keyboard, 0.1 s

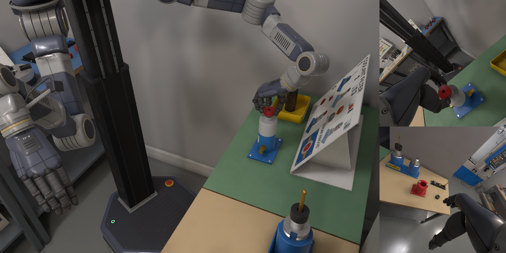R -311 508 456, 0 100 0, 65 0 -76, 96, tips 15 -12 123, 21 106 124, 4 106 125, -13 107 122, -28 104 102. L 218 660 882, -1 100 0, 83 1 -56, 30, tips 15 -23 124, 24 -69 125, 6 -69 125, -10 -43 56, -22 -42 51. Base. Camera 838, -5 63 78, 100 7 0

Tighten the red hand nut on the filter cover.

L> q10 z2 thumb 0 3 0 index 0 -2 0 middle 0 -2 0
